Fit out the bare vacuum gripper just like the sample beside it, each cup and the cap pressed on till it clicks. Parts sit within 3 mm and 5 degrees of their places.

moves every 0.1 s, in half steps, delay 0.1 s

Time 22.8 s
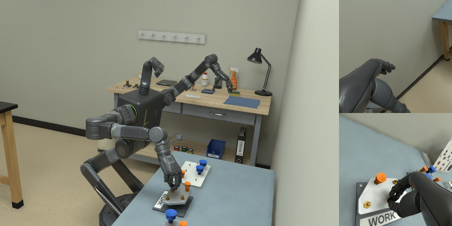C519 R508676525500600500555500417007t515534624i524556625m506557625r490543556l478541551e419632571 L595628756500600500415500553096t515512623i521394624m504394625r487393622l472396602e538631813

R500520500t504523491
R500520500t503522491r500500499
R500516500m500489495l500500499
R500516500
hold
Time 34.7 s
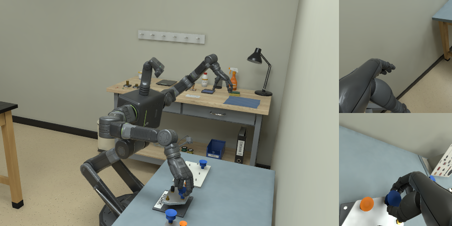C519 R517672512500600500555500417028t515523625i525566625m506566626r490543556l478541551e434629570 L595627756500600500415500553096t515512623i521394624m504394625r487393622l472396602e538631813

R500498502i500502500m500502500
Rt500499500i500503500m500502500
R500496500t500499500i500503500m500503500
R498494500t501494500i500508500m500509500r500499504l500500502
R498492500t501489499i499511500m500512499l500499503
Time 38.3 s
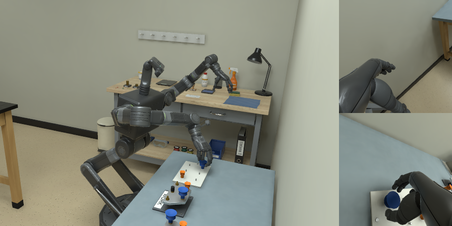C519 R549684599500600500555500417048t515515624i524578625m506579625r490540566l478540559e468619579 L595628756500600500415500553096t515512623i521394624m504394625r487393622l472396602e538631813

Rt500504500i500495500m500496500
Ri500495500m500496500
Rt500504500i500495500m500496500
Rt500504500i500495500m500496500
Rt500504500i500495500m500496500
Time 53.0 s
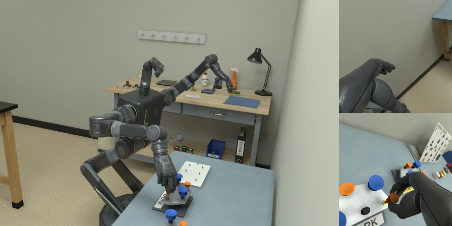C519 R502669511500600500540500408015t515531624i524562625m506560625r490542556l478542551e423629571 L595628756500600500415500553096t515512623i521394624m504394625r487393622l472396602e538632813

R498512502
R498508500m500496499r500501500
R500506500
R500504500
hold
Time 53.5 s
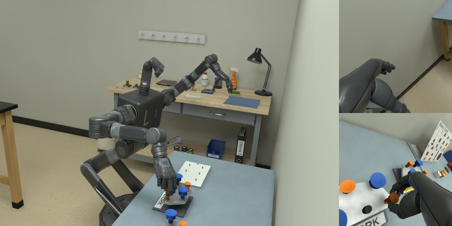C519 R502672511500600501540500408015t515531624i524562625m506561625r490543556l478542551e423630571 L595628756500600500415500553096t515512623i521394624m504394625r487393622l472396602e538632813

hold
R498506502t502515496i498492498m499494498
R498512502t503523492i497488496m499490496
R498518500t503528489i497485494m499488494
R498524500i497484494m500488494
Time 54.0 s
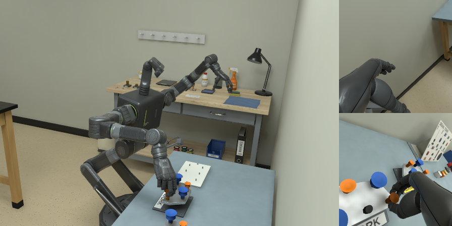C519 R502673511500600500540500408014t515532624i524562625m506560625r490543556l478542551e422631571 L595628756500600500415500553096t515512623i521394624m504394625r487393622l472396602e538632813

R500524500t503528489
R500526500m500489496
hold
R500522498i498486495m500488494
R500514498
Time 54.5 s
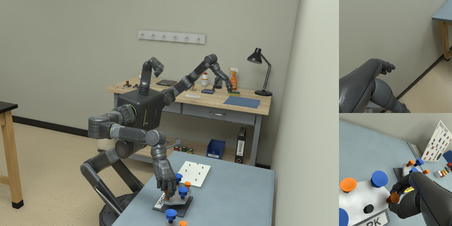C519 R502675511501600499540499408014t514532624i523561625m506560625r490543556l478542551e422631571 L594628756500600500415500553096t515512623i521394624m504394625r487393622l472396602e538632813

R500504500
R500496500
R500490500
R500488500
hold
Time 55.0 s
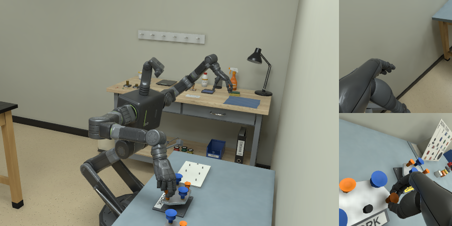C519 R502674511500600501540501408014t515531624i524561625m507559624r490543556l478542551e422631571 L595628756500600500415500553096t515512623i521394624m504394625r487393622l472396602e538632813

hold
R502494502t501515495i499493498m499494497
R502496502t499500500i500499500m500499500
Rt500499500i500501500m500501500
Rt500499500i500502500m501502500
R500496502t501499500i500503500m500502500
R500492502t501499500i500503500m500502500
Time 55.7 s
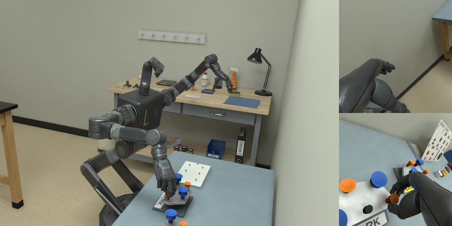C519 R502674511500600500540500408019t515528625i524562625m507561625r490543556l478542551e422631571 L595628756500600500415500553096t515512623i521394624m504394625r487393622l472396602e538632813

R498482502t501493499i500508500m500509500r500498503l500498502
R498468502t500489499i500509500m500513500r500497504l501498503
R497446505t500492499m500510500r500497504l501498506e503480504
R494428509t500497500m499504500r500499505e499474506
R488414523t500501500r500500504e493472507
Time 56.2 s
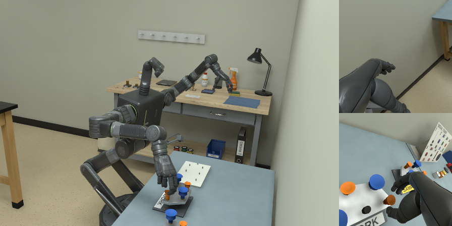C519 R502668511500600501540500408040t515519624i524572625m507574625r490540560l479540555e423629571 L595628756500600500415500553096t515512623i521394624m504394625r487393622l472396602e538632813

R482414534m500499500r500501503l500500502
R478424545r500500502l500500502
R474440549r500500502
R478462545
R484476533500500500500
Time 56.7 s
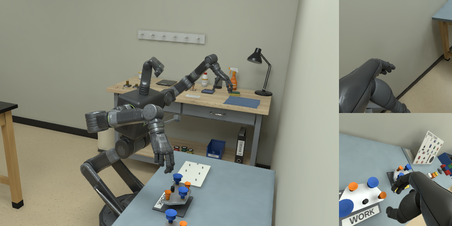C519 R498649520500600500540500408039t515519624i524573625m507574625r490540565l479539559e419625573 L595628756500600500415500553096t515512623i521394624m504394625r487393622l472396602e538631814

R491490518
hold
hold
hold
hold
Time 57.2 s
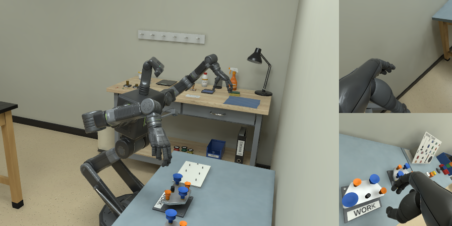C519 R495646524500600500540500408039t515520624i524573625m507574625r490540566l479539559e416625573 L595628756500600500415500553096t515512623i521394624m504394625r487393622l472396602e538632814

hold
hold
hold
hold
hold
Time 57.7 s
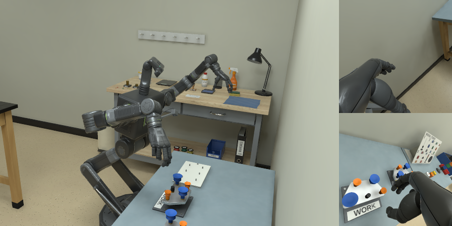C519 R495646524500600500540500408039t515520624i524573625m507574625r490540566l479539559e416625573 L595628756500600500415500553096t515512623i521394624m504394625r487393622l472396602e538631814

done
